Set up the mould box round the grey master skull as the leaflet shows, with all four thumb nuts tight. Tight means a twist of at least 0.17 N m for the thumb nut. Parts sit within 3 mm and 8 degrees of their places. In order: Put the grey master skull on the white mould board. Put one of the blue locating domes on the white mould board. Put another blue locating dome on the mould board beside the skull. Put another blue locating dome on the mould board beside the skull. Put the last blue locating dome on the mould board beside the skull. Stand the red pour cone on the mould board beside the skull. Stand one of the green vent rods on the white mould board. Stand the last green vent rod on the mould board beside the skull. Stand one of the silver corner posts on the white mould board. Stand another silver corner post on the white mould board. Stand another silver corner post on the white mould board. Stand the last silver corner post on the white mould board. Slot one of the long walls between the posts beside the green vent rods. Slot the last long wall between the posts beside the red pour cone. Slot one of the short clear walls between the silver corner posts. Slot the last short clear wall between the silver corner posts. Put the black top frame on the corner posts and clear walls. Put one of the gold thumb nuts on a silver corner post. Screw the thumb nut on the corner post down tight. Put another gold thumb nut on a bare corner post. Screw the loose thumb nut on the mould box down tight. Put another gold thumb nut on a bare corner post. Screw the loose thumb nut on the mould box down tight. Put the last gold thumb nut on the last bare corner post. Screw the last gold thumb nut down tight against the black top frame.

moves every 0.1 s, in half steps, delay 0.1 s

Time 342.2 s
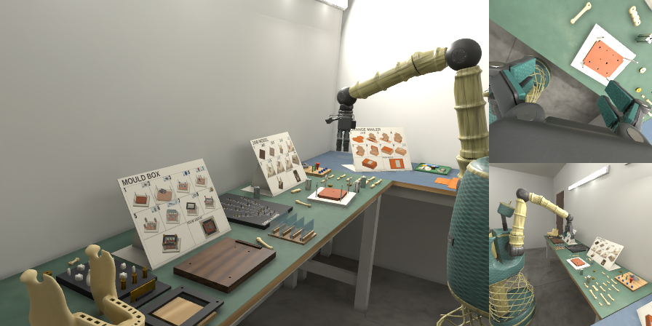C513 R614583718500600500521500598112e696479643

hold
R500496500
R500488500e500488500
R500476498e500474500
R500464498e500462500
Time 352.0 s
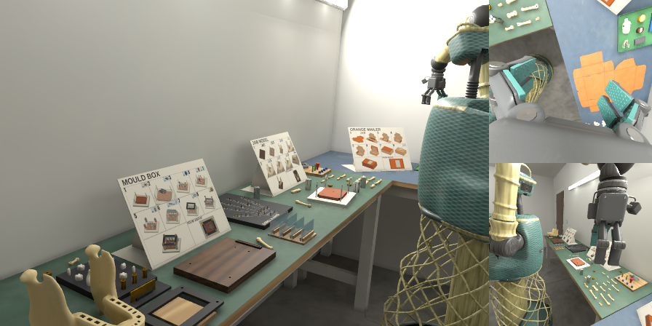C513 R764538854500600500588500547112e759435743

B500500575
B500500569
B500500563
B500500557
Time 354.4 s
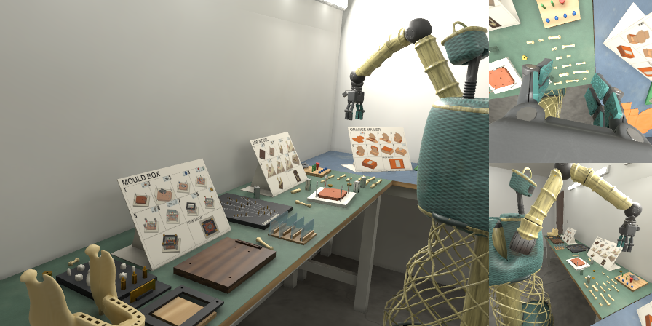C513 R657566865500600499589500545069e694453765

R422568536502538500500
R424568534502538500500
R424566534502538502500
R424566536502538502500
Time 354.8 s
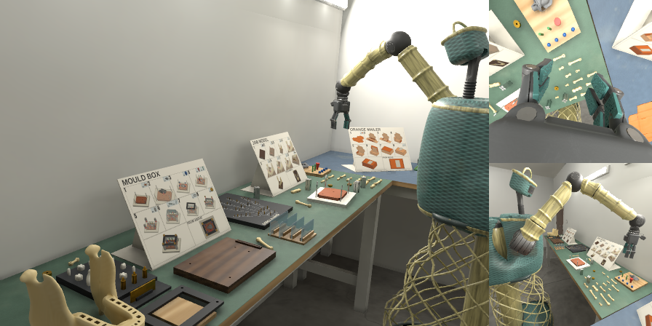C513 R642579872501600499598499522069e681464771

R424568538502538502500
R424568538502538502500
R422568536502538502500e440586532
R422568536500538500500e444592532
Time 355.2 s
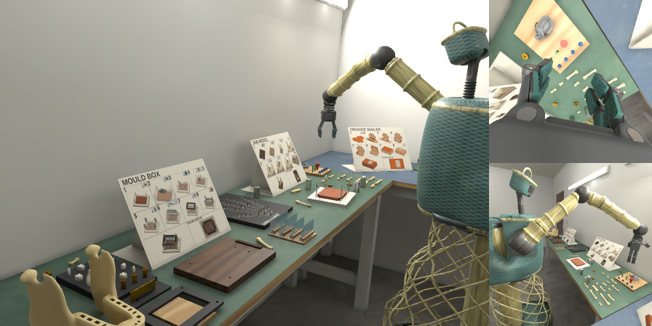C513 R626594880500600500600500493069e667480779

R426568536500534500500e454590534
R434564534502532502500
R440560530502528502500
R446556526502524502500
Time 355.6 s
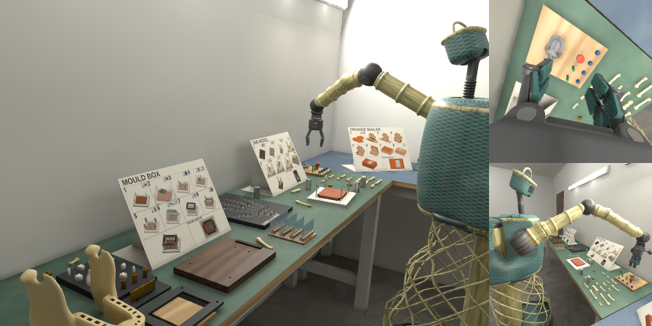C513 R610608888501600499595499468069e656500787

R454554522502520502500
R462552518502518502500
R470546514502514502500
R478542510502510502500
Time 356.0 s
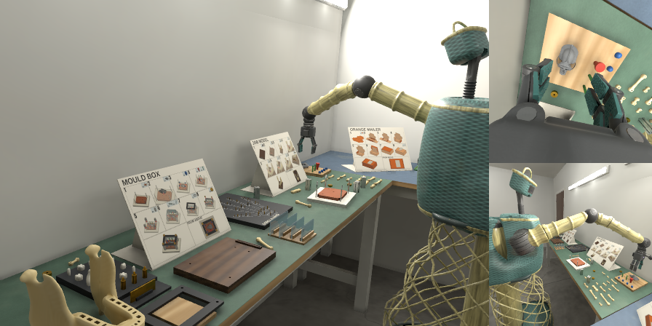C513 R601620893501600500589499454069e652516793

R488536508500506502500
R492532504
R494524502
R498520500
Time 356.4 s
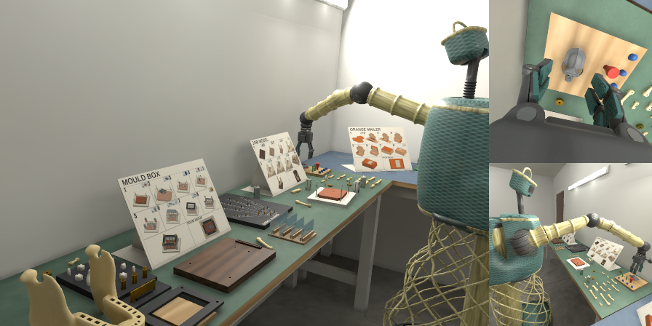C513 R598629895500600500587500451069e651525797

R502510500
hold
hold
hold
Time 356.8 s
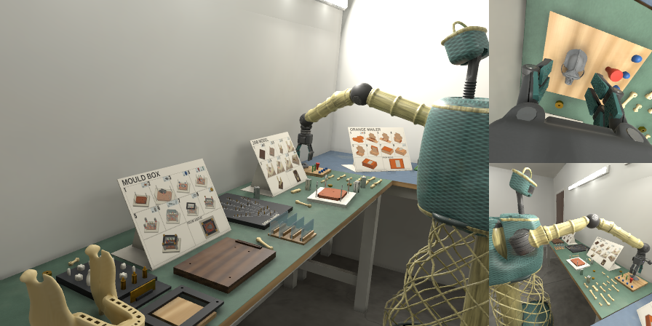C513 R598630895500600500587500451069e651525797

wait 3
R498498498
hold
R498498496
hold
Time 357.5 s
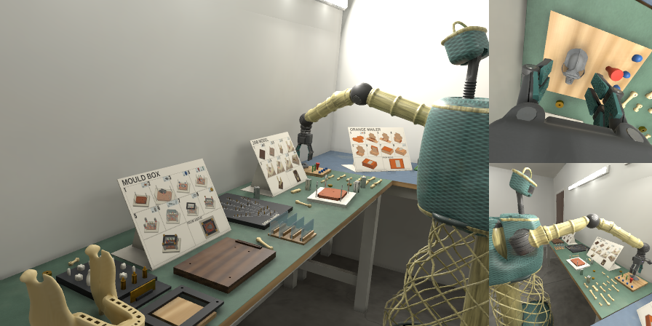C513 R598630894500600500587500451069e651525797

hold
R504516502
R508532504e494522500
R508540504500502498500e494526498
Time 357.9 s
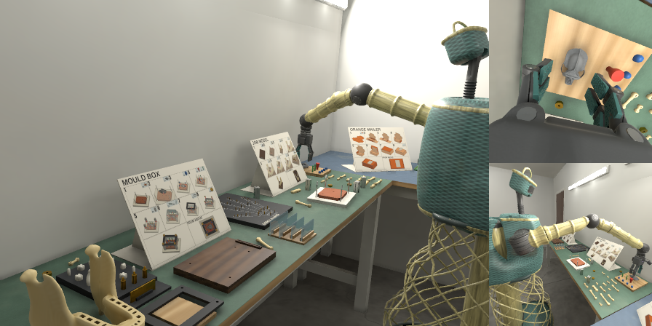C513 R598632894500600500587500451069e651526797

R506538500
R504534500
R502528500
R500520500
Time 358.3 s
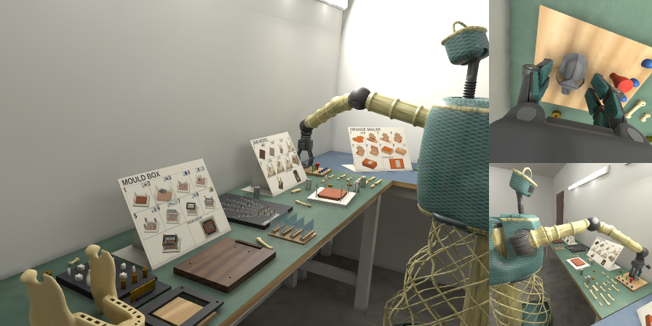C513 R599641895501600500587499450069e650532799

R500516498
R502506500
R500500498
R500498500
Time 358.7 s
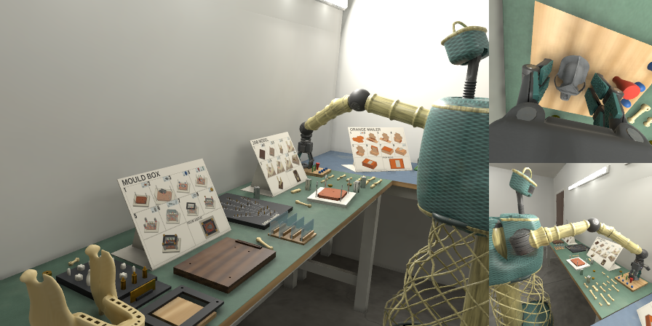C513 R600643895501600500587499450069e650533799

hold
hold
R498498498
R498498498502500500460
R500498500502500500460
